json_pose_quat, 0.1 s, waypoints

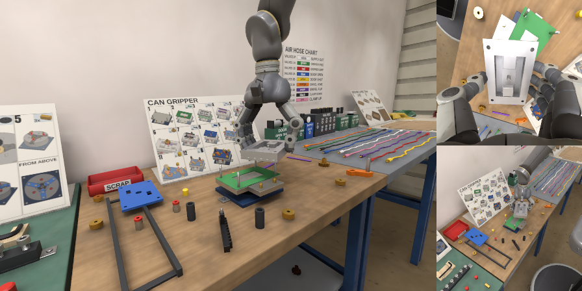R 537 -32 125, 0 0 -100, 89 46 0, 86, tips 0 -56 176, 30 53 178, 0 53 178, -30 53 178. Base. Camera 153 340 241, 85 -48 -22, -50 -86 -6
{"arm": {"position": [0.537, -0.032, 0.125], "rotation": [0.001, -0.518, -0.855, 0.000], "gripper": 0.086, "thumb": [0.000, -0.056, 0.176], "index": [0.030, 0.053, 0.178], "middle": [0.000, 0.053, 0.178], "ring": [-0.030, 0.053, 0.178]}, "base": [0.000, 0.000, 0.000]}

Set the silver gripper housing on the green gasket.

{"arm": {"position": [0.543, 0.026, 0.125], "rotation": [0.001, -0.675, -0.738, 0.001], "gripper": 0.071, "thumb": [0.000, -0.030, 0.173], "index": [0.030, 0.038, 0.177], "middle": [0.000, 0.037, 0.177], "ring": [-0.030, 0.038, 0.177]}}
